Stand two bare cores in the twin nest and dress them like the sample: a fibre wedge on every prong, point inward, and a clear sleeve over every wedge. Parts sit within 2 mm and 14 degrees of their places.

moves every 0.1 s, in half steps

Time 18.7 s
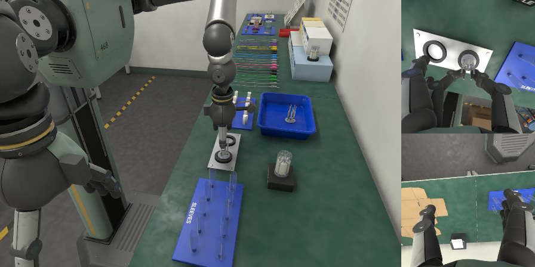C536 R456576302499600501525499597126t500425645i523574647m500574647r477574647e383494311 L516623409503600502494503400009t500514644i523422645m500487646r477422645e520520473

L498504502
L498508502
L500510502
L500510502
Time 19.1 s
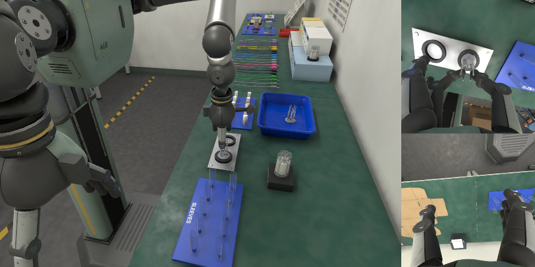C536 R456576302499600501525499597126t500425645i523574647m500574647r477574647e383494311 L516624409503600503493503400008t500513644i523422645m500487645r477422645e520520473

L500510502
L502510502
hold
Lt500497499m500507498
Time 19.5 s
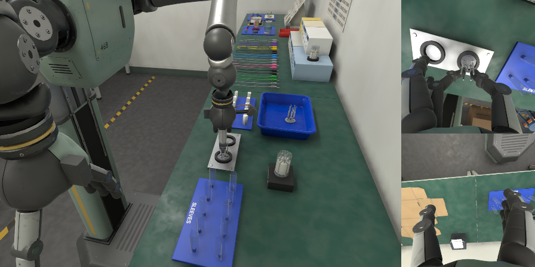C536 R456577302499600501525499597126t500425645i523574647m500574647r477574647e383494311 L516626409503600503493503400008t500513644i523422645m500488645r477422645e520521473

Lt500496499i500499499m500508498r500499499
Li500499500m500509497r500499500
Lt500497499i500498499m500506498r500498499
Lt500498499i500494498m500503499r500494498
Li500493496r500493496
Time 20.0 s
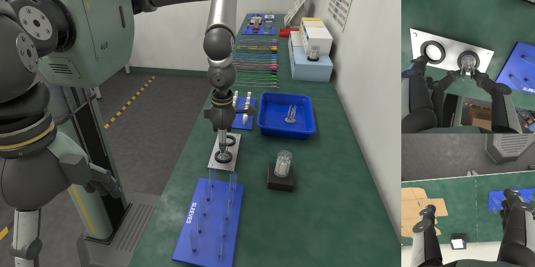C536 R456576302499600501525499597126t500425645i523574647m500574647r477574647e383494311 L516626409503600502493503400009t500514644i523418643m500488646r477418643e520521473

Li500495497r500495497
Lt500499500i500502501m500501500r500502501
Lt500500501i500505503m500501500r500505503
Lt500501500m500499500
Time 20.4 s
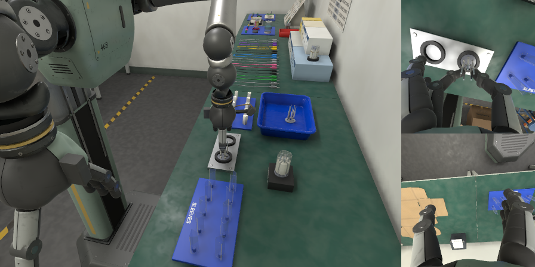C536 R456576302499600501525499597126t500425645i523574647m500574647r477574647e383494311 L516626409503600502493503400010t500515645i523418644m500487646r477418644e520521473

Lt500501500
Lt500501500m500499500
Lt500503500m500497500
Lt500508500i500493496m500492500r500493496
Lt500512500i500487492m500486500r500487492
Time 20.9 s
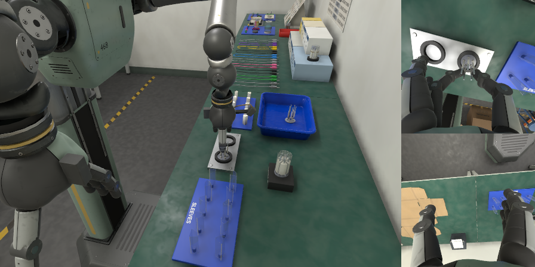C536 R456576302499600501525499597126t500425645i523574647m500574647r477574647e383494311 L516626409503600502494503400017t500518645i523419644m500484646r477419644e520521473

Lt500509500i500486492m500489500r500486492
Li500487491m500494500r500487491
Li500489492r500489492
Li500495496r500495496
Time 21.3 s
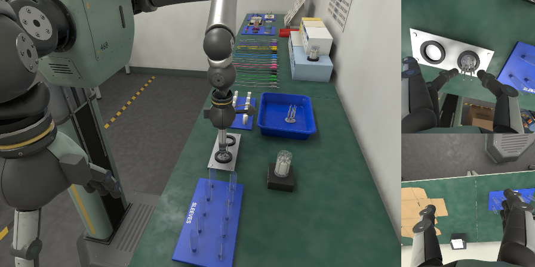C536 R456576302499600501525499597126t500425645i523574647m500574647r477574647e383494311 L516626409503600502494503400035t500527645i523404635m500474646r477404635e520521473

hold
Li500496496r500496496
hold
Li500497497r500497497
hold
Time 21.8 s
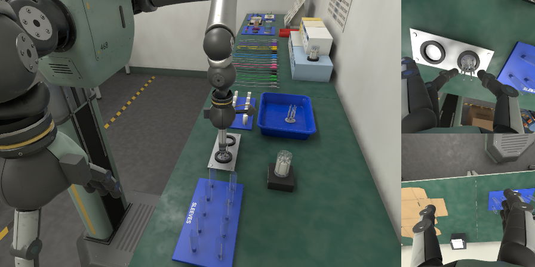C536 R456576302499600501525499597126t500425645i523574647m500574647r477574647e383494311 L516626409503600502493503400036t500527645i523401633m500474646r477401632e520521473

hold
L498490502
L498480502
L500468504i500496496r500496496
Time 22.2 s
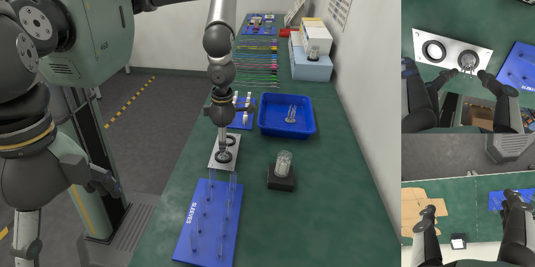C536 R456576302499600501525499597126t500425645i523574647m500574647r477574647e383494311 L516623409503600502493503400036t500527645i523401632m500474646r477401632e520520473

L502462506
L515462515498500502500
L529468525496500504500
L545472534496500504500
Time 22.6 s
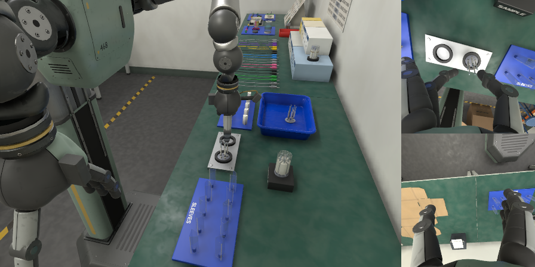C536 R456576302499600501525499597126t500425645i523574647m500574647r477574647e383494311 L521616413501600501493501400036t500527645i523401632m500474646r477401632e520516479

L554480542498500504500
L562490550498498502500
L568496556
L568498560500498500500
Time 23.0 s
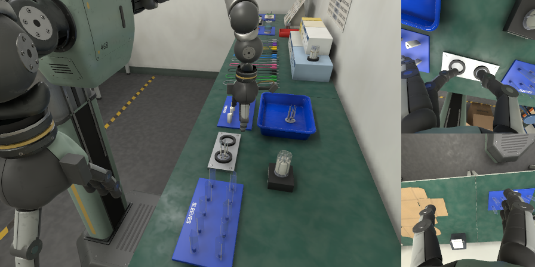C536 R456576302499600501525499597126t500425645i523574647m500574647r477574647e383494311 L535614424500600500494500400036t500527645i523401632m500474646r477401632e522514490

L566498564
L566500562500496500500
L570500560
L574500559
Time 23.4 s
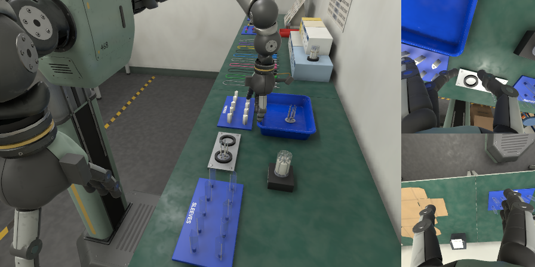C536 R456576302499600501525499597126t500425645i523574647m500574647r477574647e383494311 L550614437499600500496500400036t500527645i523401632m500474646r477401632e523514499

L574500559500498498500e499496516
L570502558500496498500
L568500558
L570500560500498500500
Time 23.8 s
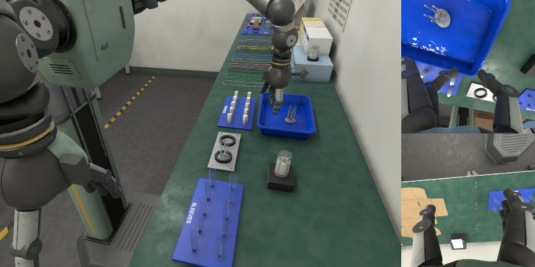C536 R456576302499600501525499597126t500425645i523574647m500574647r477574647e383494311 L566615449500600500498500400036t500527645i523401632m500474646r477401632e522514503

L574502563
L576504563500498498500
L572504557500496498500
L558512546
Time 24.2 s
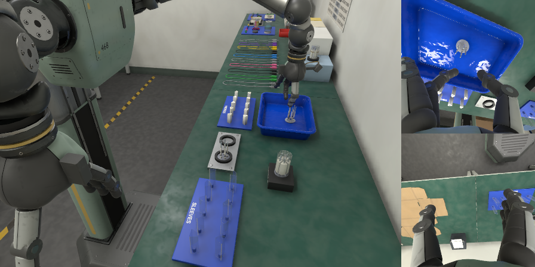C536 R456576302499600501525499597126t500425645i523574647m500574647r477574647e383494311 L582616462500600499500499400036t500527645i523401632m500474646r477401632e523517503

L541520533
L529520521e505534476
L520514513
L508506508
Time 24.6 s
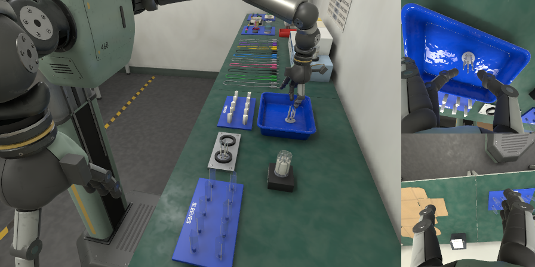C536 R456576302499600501525499597126t500425645i523574647m500574647r477574647e383494311 L589620466500600500500500400036t500527645i523401632m500474646r477401632e524523498

L502500504
hold
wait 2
L498504500
L498508500
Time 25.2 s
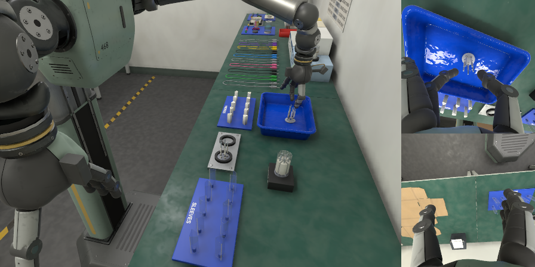C536 R456576302499600501525499597126t500425645i523574647m500574647r477574647e383494311 L589620466500600500500500400036t500527645i523401632m500474646r477401632e524523498

L498514500
L500518502
L500522502
L500520502
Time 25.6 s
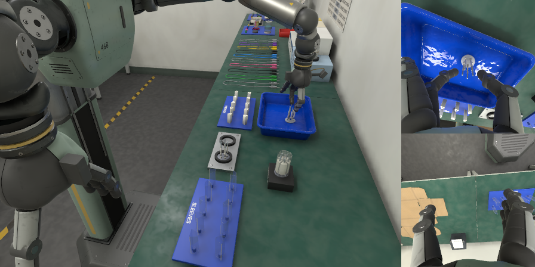C536 R456576302499600501525499597126t500425645i523574647m500574647r477574647e383494311 L589624466500600500500500400036t500527645i523401632m500474646r477401632e524526497

L500516502
L500510502
L498504502
hold
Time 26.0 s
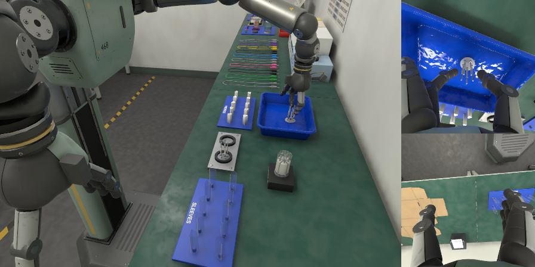C536 R456576302499600501525499597126t500425645i523574647m500574647r477574647e383494311 L590627465500600500500500400036t500527645i523401632m500474646r477401632e524528495

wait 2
Lt500499500i500497497m500501500r500497497
Lt500495500m500504500
hold
Lt500495500m500504500
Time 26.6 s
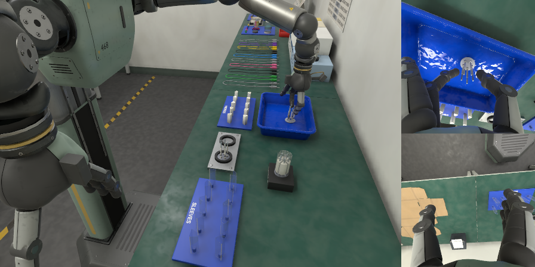C536 R456576302499600501525499597126t500425645i523574647m500574647r477574647e383494311 L590627466500600500500500400030t500524645i523401633m500476646r477401633e524528496

Lt500495500m500504500
Lt500495500m500504500
Lt500495500m500504500
Lt500496500m500504500
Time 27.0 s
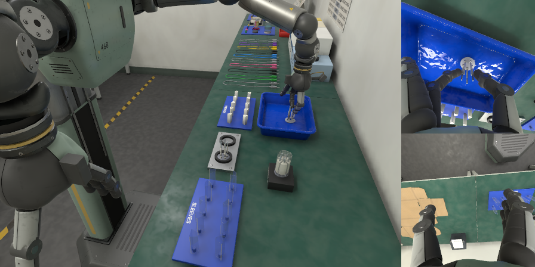C536 R456576302499600501525499597126t500425645i523574647m500574647r477574647e383494311 L590627466500600500500500400022t500520645i523402633m500480646r477402633e524528496

Lt500496500m500504500
Lt500496500m500504500
Lt500496500m500504500
Lt500496500m500504500
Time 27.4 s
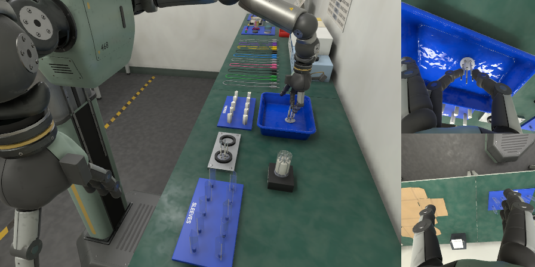C536 R456576302499600501525499597126t500425645i523574647m500574647r477574647e383494311 L590627466500600500500500400013t500515645i523402633m500484646r477402633e524528496

Lt500499500m500501500
Lt500497498i500497498m500506497r500497498
Lt500494497i500501501m500510496r500501501
Li500505504r500505504
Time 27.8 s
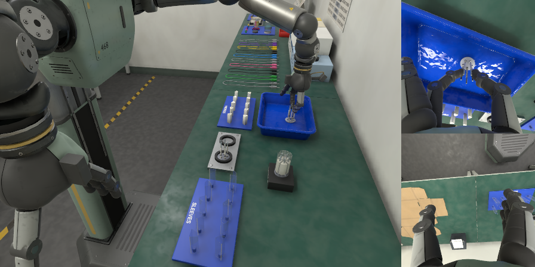C536 R456576302499600501525499597126t500425645i523574647m500574647r477574647e383494311 L590627466500600500500500400010t500514644i523401632m500486646r477401632e524528496

Lt500493498i500507506r500507506
Li500507506m500509497r500507506
L498494504i500506504r500506504
L498486504m500510497
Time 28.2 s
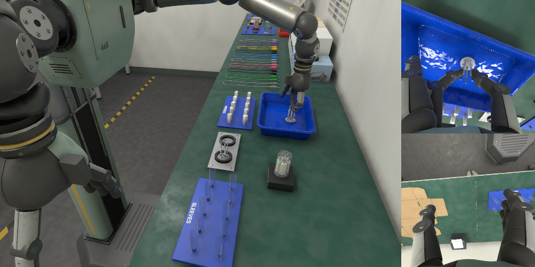C536 R456576302499600501525499597126t500425645i523574647m500574647r477574647e383494311 L590627466500600500500500400009t500513645i523409639m500486646r477409639e524528496

L496472504i500504502m500511496r500504502
L492458502i500505503r500505503
L490448500t500493497i500505503r500506503
L486446497i500505503r500505503
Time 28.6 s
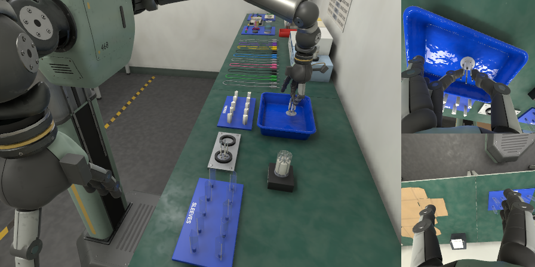C536 R456576302499600501525499597126t500425645i523574647m500574647r477574647e383494311 L588617466500600500500500400009t500513645i523415642m500486646r477416642e524522498

L472454487500504500500
L455466476500506502500r500504502
L441480468500506502500
L431492464500506500500
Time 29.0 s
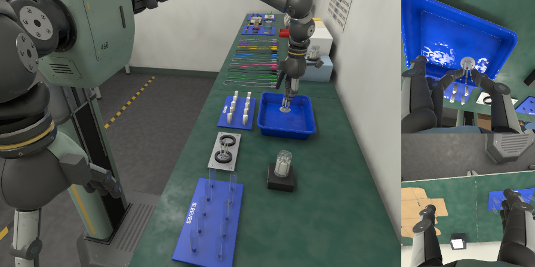C536 R456576302499600501525499597126t500425645i523574647m500574647r477574647e383494311 L578611459500600500496500400009t500513644i523417643m500486646r477420644e523515503

L423500467500508500500
L419502467500508500500i500501500r500502500
L419500465500508500500
L419498463500508502500
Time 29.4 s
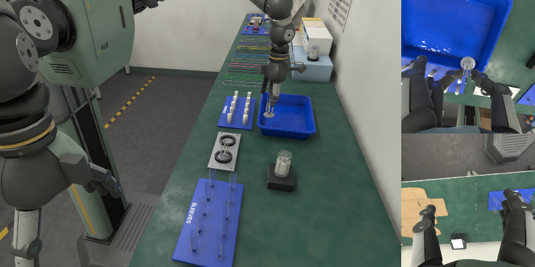C536 R456576302499600501525499597126t500425645i523574647m500574647r477574647e383494311 L561611451501600500490500400009t500513644i523419644m500486646r477422645e522513508

L421500461498508502500i500503501r500501500
L421502461498508502500
L419502461500508500500
L417502463500508500500
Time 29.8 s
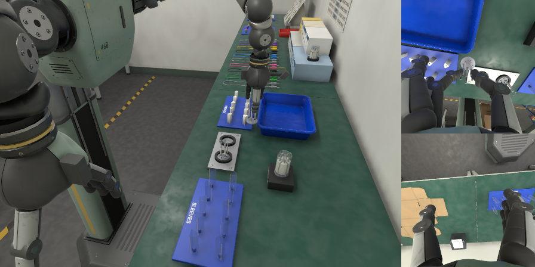C536 R456576302499600501525499597126t500425645i523574647m500574647r477574647e383494311 L546612443500600500485500401009t500513644i523421644m500486646r477423645e522513507

L421504467500508502500
L427508469500508502500
L437516470500506500500
L443526472498506500500
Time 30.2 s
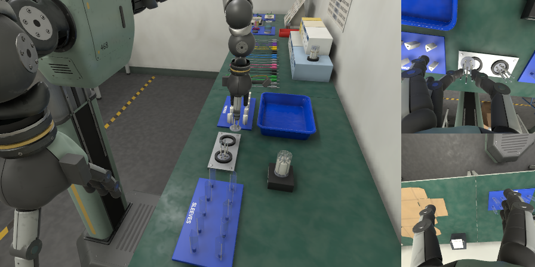C536 R456576302499600501525499597126t500425645i523574647m500574647r477574647e383494311 L529615434500600500479500402009t500513644i523421645m500486646r477423645e522514502

L457530478498506502500
L471530483
L484526493500502500500
L492520500
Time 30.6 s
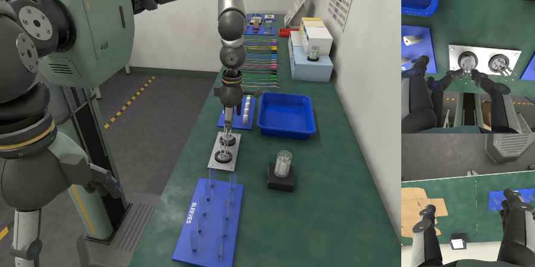C536 R456576302499600501525499597126t500425645i523574647m500574647r477574647e383494311 L524621431500600500477500403009t500513644i523421645m500486646r477423645e523518498

hold
hold
hold
hold
hold
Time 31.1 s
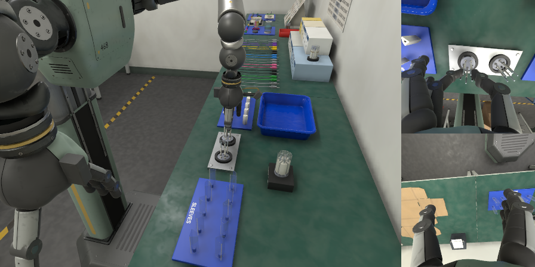C536 R456576302499600501525499597126t500425645i523574647m500574647r477574647e383494311 L523622431500600500477500403009t500513644i523421645m500486646r477423645e523519497

L500500500504500498500
L500500498508500498500
L500498498
hold
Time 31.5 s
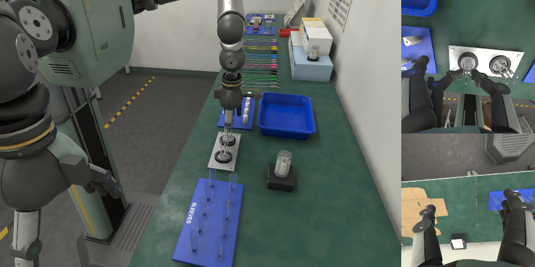C536 R456576302499600501525499597126t500425645i523574647m500574647r477574647e383494311 L524622430501600504477504403009t500513644i523421645m500486646r477423645e523519494

hold
hold
hold
hold
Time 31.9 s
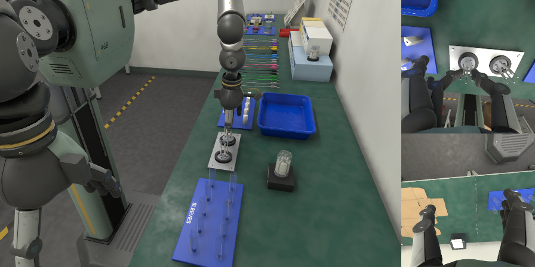C536 R456576302499600501525499597126t500425645i523574647m500574647r477574647e383494311 L524622430501600503477503403009t500513644i523421645m500486646r477423645e523519494

hold
L498504502
L498508502
L498508502
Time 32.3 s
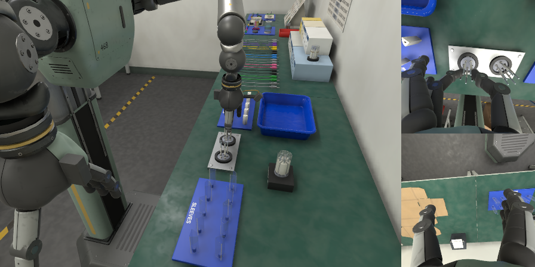C536 R456576302499600501525499597126t500425645i523574647m500574647r477574647e383494311 L524623430501600503477503403009t500513644i523421645m500486646r477423645e523519494

L498506502
L498506502
L498506504
hold
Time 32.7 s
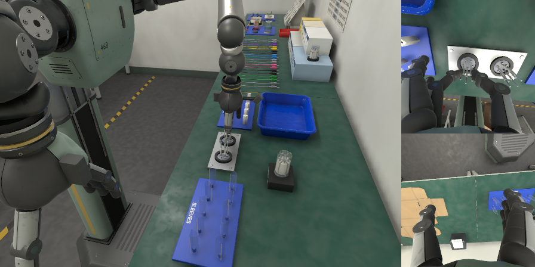C536 R456576302499600501525499597126t500425645i523574647m500574647r477574647e383494311 L524625430500600503477504403009t500513644i523421645m500486646r477423645e523520494

hold
L498500502
hold
Lt500496499m500508497
Lt500499500m500503499
Lt500501500m500499500
hold
Lt500501500m500499500
Lt500501500
Lt500504500i500497499m500497500r500497499
Lt500510500i500490495m500492500r500490495
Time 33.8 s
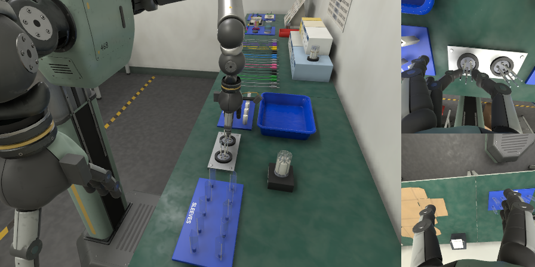C536 R456576302499600501525499597126t500425645i523574647m500574647r477574647e383494311 L523625430501600503477504403013t500515645i523421644m500484646r477423645e523521494

Lt500513500i500486492m500488500r500484491
Lt500509500i500486492m500492500r500486492
Li500487491m500497500r500486491
Li500490492r500489492
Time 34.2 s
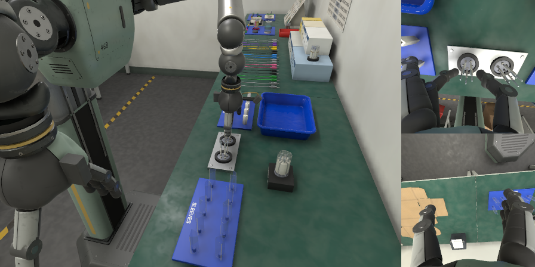C536 R456576302499600501525499597126t500425645i523574647m500574647r477574647e383494311 L523625430501600503477504403033t500525645i523405635m500474646r477406636e523521494

Li500493494m500501500
Lr500495496
hold
hold
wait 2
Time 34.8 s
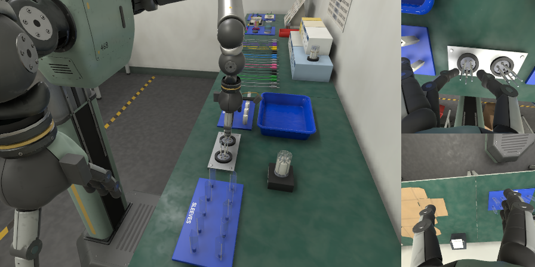C536 R456576302499600501525499597126t500425645i523574647m500574647r477574647e383494311 L523625430501600503477503403033t500526645i523398630m500475646r477397629e523521494

L500488502t500498500m500503500
L500478502r500501501
L498470502t500494499i500504504m500508498r500505504
L498464504t500499500i500499499m500501500r500500499
